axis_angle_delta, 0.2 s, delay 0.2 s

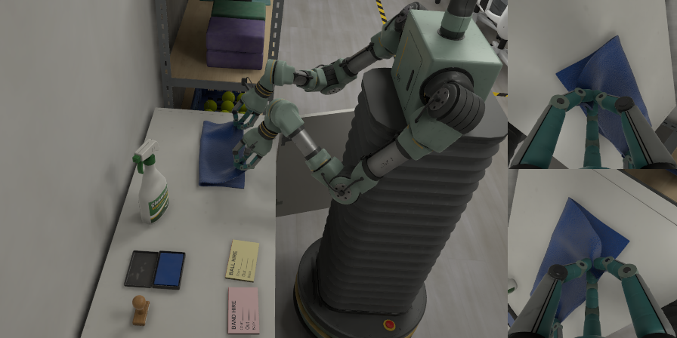R 561 -165 918, 46 4 -89, -88 -7 -46, 3, tips 0 -9 148, 9 5 147, -9 4 147. L 548 41 917, 49 3 -87, 87 6 49, 0, tips 0 6 147, 6 -1 145, -10 -6 146. Camera 522 1120 1929, -1 -72 -69, -100 -4 6

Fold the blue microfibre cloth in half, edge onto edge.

right position: 0.9 -0.4 0.0; gripper: 2.4; thumb: 0.0 2.5 -1.6; index: -2.8 -1.5 -2.1; middle: 2.8 -1.5 -2.2
left position: 0.7 -0.1 0.0; gripper: 2.4; thumb: 0.0 -2.5 -1.7; index: -2.5 1.1 -2.0; middle: 2.8 1.6 -2.2
